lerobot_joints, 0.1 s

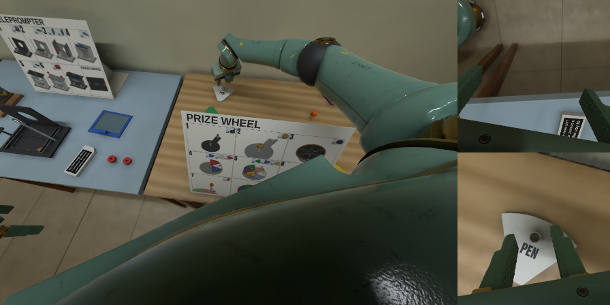R joints 77 25 -89 51 -130 62 -161, 680 -247 61, 40 -1 -91, -3 -100 0, 38. L joints 16 89 -27 112 108 -88 1, 352 471 126, 0 0 -100, 74 67 0, 110. Torso joints 354. Base. Camera 116 -24 568, 39 -17 -90, -40 -91 0
{"right_j1.pos": 77.2, "right_j2.pos": 24.8, "right_j3.pos": -89.4, "right_j4.pos": 51.1, "right_j5.pos": -130.2, "right_j6.pos": 62.4, "right_j7.pos": -160.9, "right_grip.pos": 34, "left_j1.pos": 15.6, "left_j2.pos": 88.9, "left_j3.pos": -27.3, "left_j4.pos": 111.7, "left_j5.pos": 108.1, "left_j6.pos": -87.9, "left_j7.pos": 0.8, "left_grip.pos": 100, "t1.pos": 353.7, "forward.pos": 0.0, "left.pos": 0.0, "turn_left.pos": 0.0}

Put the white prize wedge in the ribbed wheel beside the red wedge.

{"right_j1.pos": 75.0, "right_j2.pos": 22.7, "right_j3.pos": -88.9, "right_j4.pos": 46.8, "right_j5.pos": -129.4, "right_j6.pos": 59.4, "right_j7.pos": -161.7, "right_grip.pos": 34, "left_j1.pos": 15.6, "left_j2.pos": 88.9, "left_j3.pos": -27.3, "left_j4.pos": 111.7, "left_j5.pos": 108.1, "left_j6.pos": -87.8, "left_j7.pos": 0.8, "left_grip.pos": 100, "t1.pos": 353.7, "forward.pos": 0.0, "left.pos": 0.1, "turn_left.pos": 0.0}
